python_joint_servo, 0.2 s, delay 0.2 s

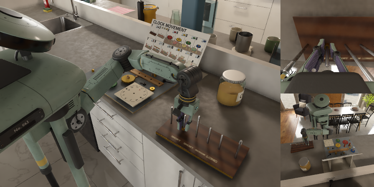R joints 4 108 79 102 -110 -96 -100, 478 -405 49, 0 0 -100, -16 -99 0, 16. Torso joints 615. Base. Camera -160 -618 719, 66 45 -60, 53 -85 -5
arm.servo_j([0.067, 1.889, 1.378, 1.785, -1.924, -1.681, -1.741])
arm.gripper.move(0.016)
torso.move(0.615)
base.move(0.000, 0.000, 0.000)

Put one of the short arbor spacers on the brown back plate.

arm.servo_j([0.068, 1.882, 1.385, 1.790, -1.917, -1.677, -1.743])
arm.gripper.move(0.029)
